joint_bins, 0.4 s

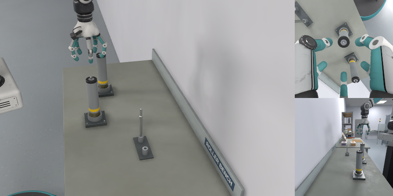R joints 0 1 121 0 57 -75, 470 4 348, 0 0 -100, 25 97 0, 89, tips 0 -53 146, 50 -16 146, 31 43 146, -31 42 146, -50 -17 146. Torso joints 746. Base. Camera 60 -1098 883, 45 71 -54, 85 -53 2

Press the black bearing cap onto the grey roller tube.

128 128 128 128 128 128 145 128 128 128 128 128 128 128 128 128 128 128 128 128 128 128 128 128 128 128
